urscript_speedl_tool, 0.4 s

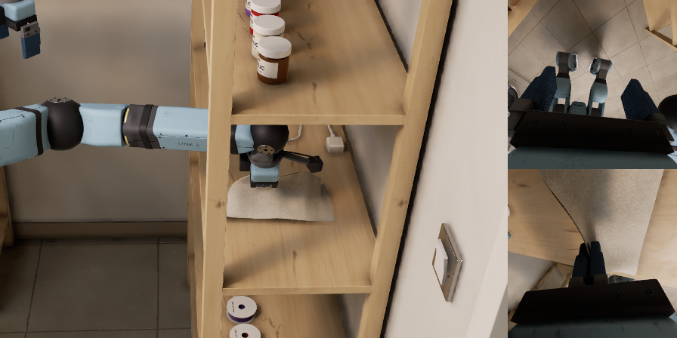R 75 1040 1368, -2 92 40, 6 40 -92, 2. L -449 871 1583, 0 100 0, 76 0 -64, 94. Camera 2002, 4 60 80, 100 -6 0

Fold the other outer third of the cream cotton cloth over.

speedl(in_tool([-0.009, -0.009, -0.010, 0.06, -0.01, 0.01]), a=5) # right
rq_move(255) # right
speedl(in_tool([0.000, 0.000, 0.000, 0.00, 0.00, 0.00]), a=5) # left
rq_move(0) # left
